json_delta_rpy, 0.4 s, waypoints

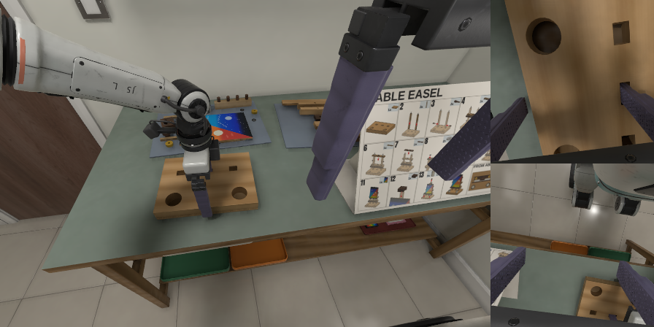R 252 -171 1103, 0 0 -100, 0 100 0, 128. L 484 30 814, 0 0 -100, 100 -6 0, 128. Base. Head -10 46. Camera 149 -14 1250, 68 -12 -72, -17 -99 0

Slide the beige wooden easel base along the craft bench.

{"left": {"position": {"x": 0.1, "y": 0.0, "z": -6.5}, "grip": 0.69}}
